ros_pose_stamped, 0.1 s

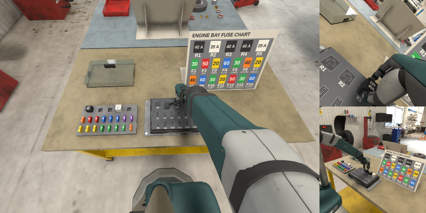R 43 550 80, 0 0 -100, 0 100 0, 12, tips 15 28 124, 16 65 125, 6 45 62. Base. Head 88 62. Camera -58 237 613, 2 47 -88, 100 -4 0
pose: {position: {x: 0.0427, y: 0.5504, z: 0.0798}, orientation: {x: 0.001, y: -1.000, z: -0.001, w: 0.000}}
gripper: {position: 0.0121}
thumb: {thumb_x: 0.0148, thumb_y: 0.0283, thumb_z: 0.1240}
index: {index_x: 0.0160, index_y: 0.0654, index_z: 0.1254}
middle: {middle_x: 0.0064, middle_y: 0.0452, middle_z: 0.0624}
base: {forward: 0.0000, left: 0.0000, turn_left: 0.000}
head: {pan: 1.536, tilt: 1.082}

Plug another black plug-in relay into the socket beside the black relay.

pose: {position: {x: 0.0428, y: 0.5504, z: 0.0771}, orientation: {x: 0.001, y: -1.000, z: 0.000, w: 0.000}}
gripper: {position: 0.0000}
thumb: {thumb_x: 0.0162, thumb_y: 0.0442, thumb_z: 0.1192}
index: {index_x: 0.0181, index_y: 0.0490, index_z: 0.1203}
middle: {middle_x: 0.0063, middle_y: 0.0452, middle_z: 0.0623}
base: {forward: 0.0001, left: 0.0000, turn_left: 0.000}
